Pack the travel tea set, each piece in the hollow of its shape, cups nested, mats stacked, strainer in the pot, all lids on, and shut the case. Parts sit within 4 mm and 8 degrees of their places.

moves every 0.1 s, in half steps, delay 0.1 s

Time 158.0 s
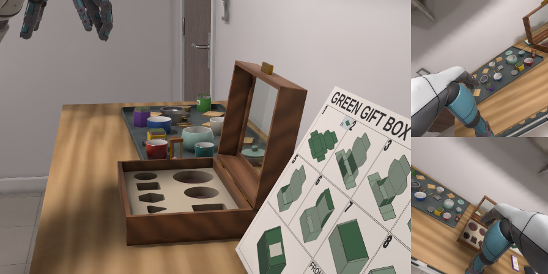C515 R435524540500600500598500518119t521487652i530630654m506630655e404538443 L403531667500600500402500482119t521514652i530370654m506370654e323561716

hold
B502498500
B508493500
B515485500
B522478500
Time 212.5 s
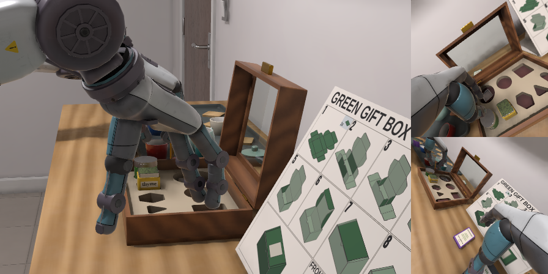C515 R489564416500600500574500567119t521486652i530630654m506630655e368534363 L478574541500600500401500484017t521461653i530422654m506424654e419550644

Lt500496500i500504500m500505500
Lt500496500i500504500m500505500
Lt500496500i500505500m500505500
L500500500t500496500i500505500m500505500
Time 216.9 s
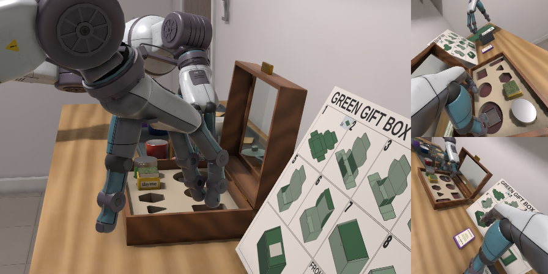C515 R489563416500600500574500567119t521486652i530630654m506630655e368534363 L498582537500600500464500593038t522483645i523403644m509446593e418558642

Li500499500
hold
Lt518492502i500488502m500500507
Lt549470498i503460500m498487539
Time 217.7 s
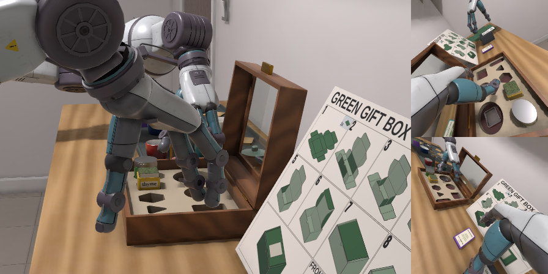C515 R489563416500600500574500567119t521486652i530630654m506630655e368534363 L498582537500600500464500593053t596416619i530333629m505353653e418558642

Lt480469480i505494494m501487490
Lt490494500i498508508m500508506
Lt495517513i490544529m499554524
Lt487536518i489587534m500607502
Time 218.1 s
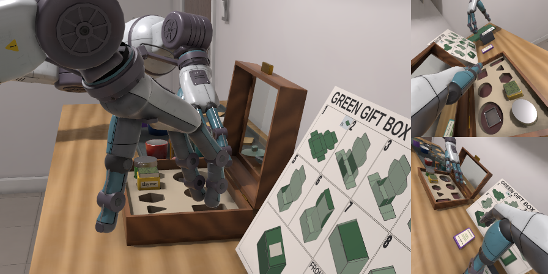C515 R489563416500600500574500567119t521486652i530630654m506630655e368534363 L498582537500600500464500593028t577375594i534332629m506323638e418558642

Lt472550510i494594519m502612458
Lt461551496i499568501m503569441
Lt471536492i501532495m502521461
Lt482521494i501511497
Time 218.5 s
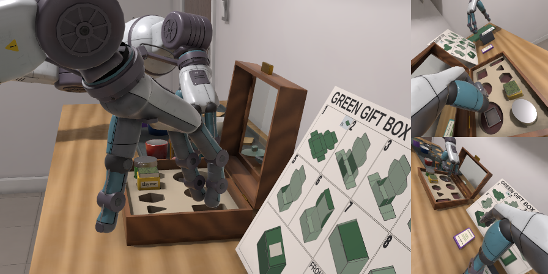C515 R489563416500600500574500567119t521486652i530630654m506630655e368534363 L498582537500600500464500593000t543432606i525434655m508444601e418558642

Lt491504494m500501495
L500502500t497502497i500504499m500500496
L500510500t498501498
L503520500i500499500
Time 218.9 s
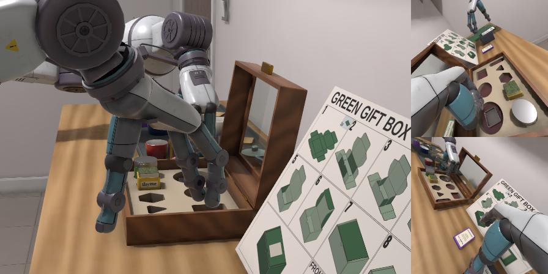C515 R489563416500600500574500567119t521486652i530630654m506630655e368534363 L498583537500600500464500593000t531444601i525439654m508446594e418558642

L506532500i500502499e498508499
L507540498
L504540498i500500501
R500500500 L501534498
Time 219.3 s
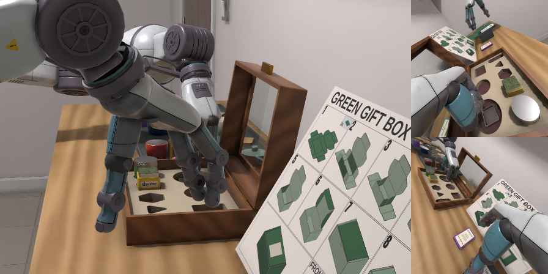C515 R489563416500600500574500567119t521486652i530630654m506630655e368534363 L499590537500600500464500593000t529446600i526440654m508446593e418560642

L503524500i500501500
L500518500i500500501
L500510500
Li500501500
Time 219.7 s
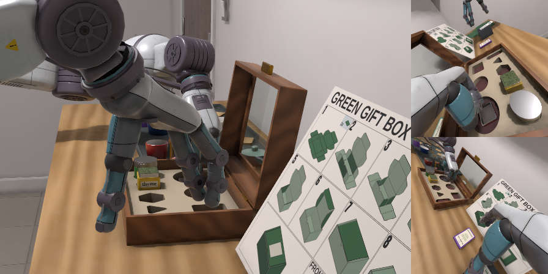C515 R489563416500600500574500567119t521486652i530630654m506630655e368534363 L499595537500600500464500593000t529445600i526439654m508446593e417563642

hold
hold
L500502500
L500506500
L500508500
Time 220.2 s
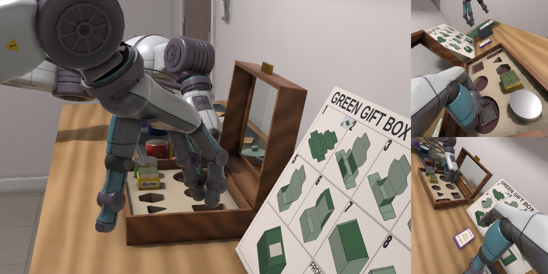C515 R489563416500600500574500567119t521486652i530630654m506630655e368534363 L499595537500600500464500593000t529445600i526440654m508446593e417564642

L500508500
L499506502
L497506503
L498502506
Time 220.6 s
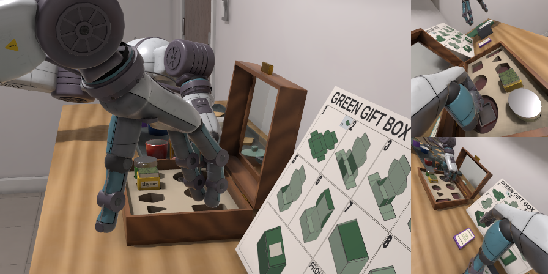C515 R489563416500600500574500567119t521486652i530630654m506630655e368534363 L499597537500600500464500593000t529445600i526440654m508446593e417564642

L498500506
L499500504
L499504502
L500504500
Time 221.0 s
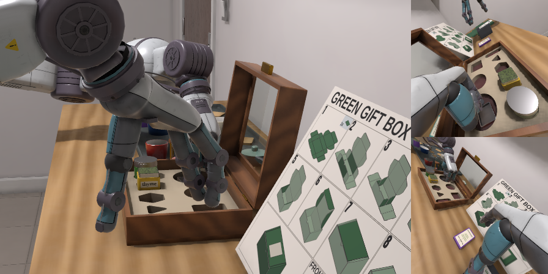C515 R489563416500600500574500567119t521486652i530630654m506630655e368534363 L499597538500600500464500593000t529445600i526440654m508446593e416565643

L500506500
hold
L500504500
L500500500
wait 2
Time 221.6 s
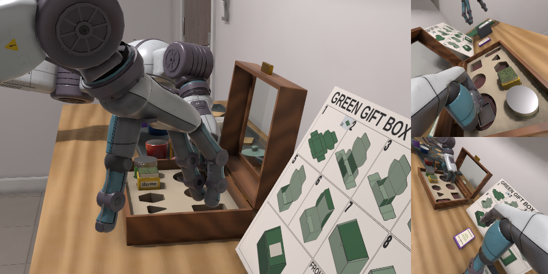C515 R489563416500600500574500567119t521486652i530630654m506630655e368534363 L499598538500600500464500593000t529445600i526440654m508446593e416565643

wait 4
L500502503
hold
L499502504
L499502504
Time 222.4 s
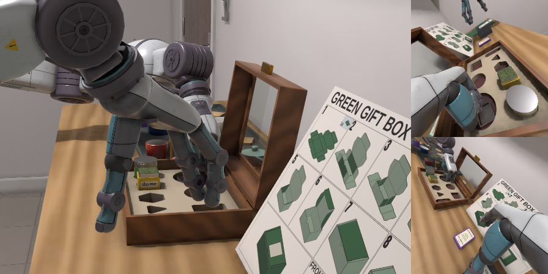C515 R489563416500600500574500567119t521486652i530630654m506630655e368534363 L499598538500600500464500593000t529445600i526440654m508446593e416565643

L499502504i500501500
L499502504
hold
L500502503
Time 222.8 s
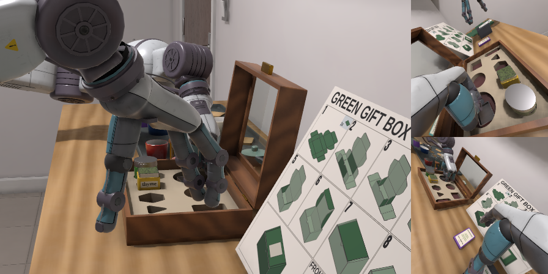C515 R489563416500600500574500567119t521486652i530630654m506630655e368534363 L498598539500600500464500593000t529445600i526439654m508446593e415565643

L499502504
hold
L500500500i500502499
Li501503499
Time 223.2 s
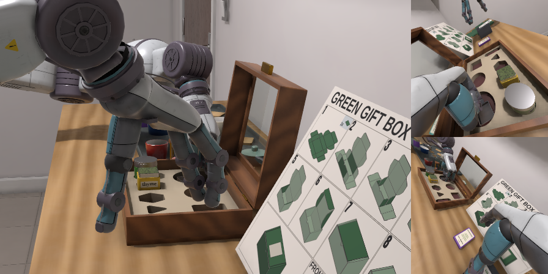C515 R489563416500600500574500567119t521486652i530630654m506630655e368534363 L498598540500600500464500593000t529445600i526439654m508446593e415566644

hold
hold
Li500502499
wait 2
L499502502
hold
L500500503i500501500
L500498503
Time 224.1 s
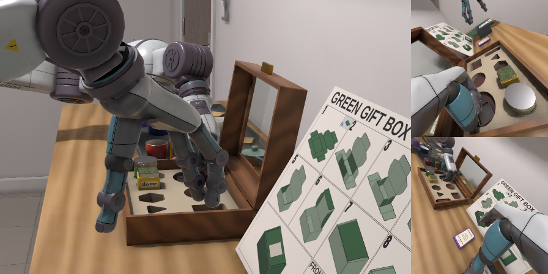C515 R489563416500600500574500567119t521486652i530630654m506630655e368534363 L498598539500600500464500593000t529446600i526440654m508446593e415566644

L499494502i500502499
L499492502i500503499
L499490502
L499490502
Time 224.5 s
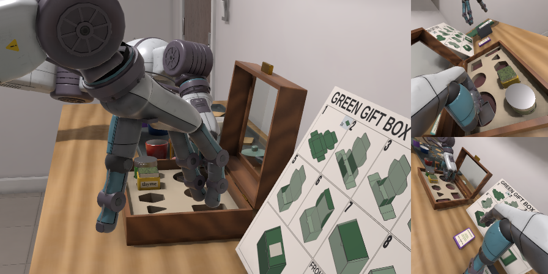C515 R489563416500600500574500567119t521486652i530630654m506630655e368534363 L499597540500600500464500593000t529445600i526440654m508446593e415565644

L497490503
L497490503
L499490504i501504499
L499490504
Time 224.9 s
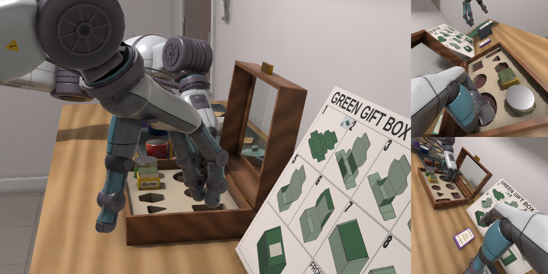C515 R489563416500600500574500567119t521486652i530630654m506630655e368534363 L498595540500600500464500593000t529445600i526439654m508446593e415564644

L497490503i501505498
L497492503
L498492506i500505498
L496494507i501506498
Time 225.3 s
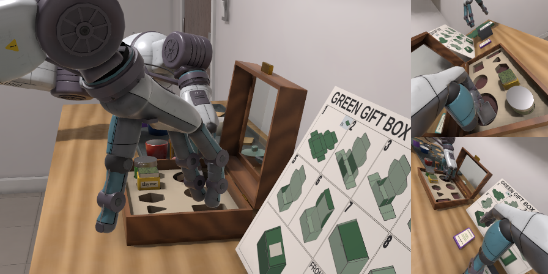C515 R489563416500600500574500567119t521486652i530630654m506630655e368534363 L498593541500600500464500593000t529445600i526440653m508446593e415563644

L498494506
L498494506i501506498
L498496506i501505498
hold
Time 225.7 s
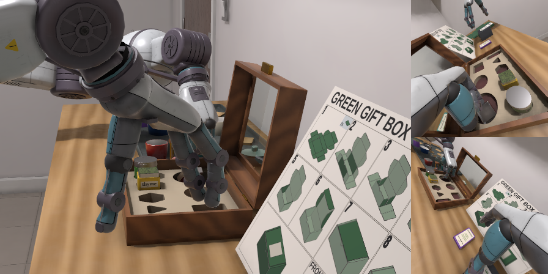C515 R489563416500600500574500567119t521486652i530630654m506630655e368534363 L498591542500600500464500593000t529445600i526441654m508446593e415563645

Li500504499
L500502503i501505498
Li500504498
Li500504499
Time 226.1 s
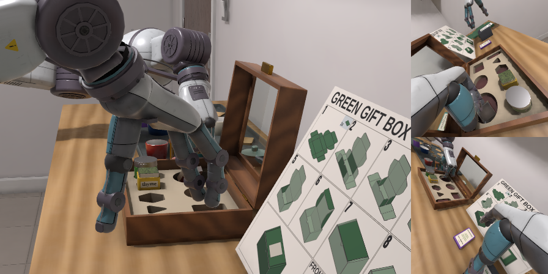C515 R489563416500600500574500567119t521486652i530630654m506630655e368534363 L497591542500600500464500593000t529446600i526441653m508446593e415563646

Li500502499
L500502503
L499500504i500503499
L498498506i500505498
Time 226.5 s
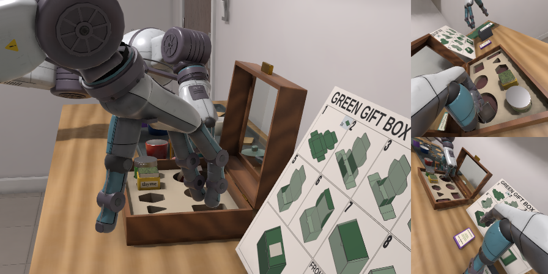C515 R489563416500600500574500567119t521486652i530630654m506630655e368534363 L497590542500600500464500593000t529445600i526441653m508446593e415563646

L496498507i501505498
L498496509i500503499
L498498509
L498498509i500501500
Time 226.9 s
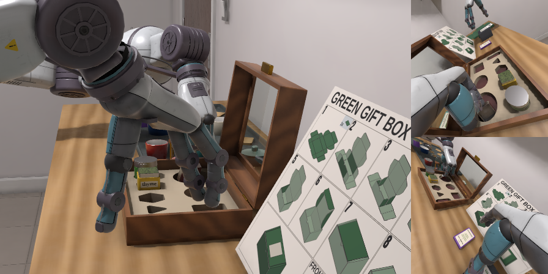C515 R489563416500600500574500567119t521486652i530630654m506630655e368534363 L497589543500600500464500593000t529445600i526442653m508446593e414562646

L498498509
L498498509
L498498509
L498500509
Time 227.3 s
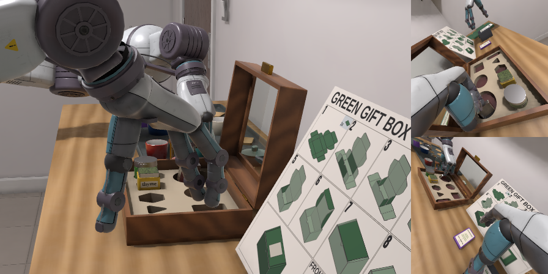C515 R489563416500600500574500567119t521486652i530630654m506630655e368534363 L496588545500600500464500593000t529445600i526441654m508446593e414562648

L498500509
L496500507i500502499
L496500507
L498502509
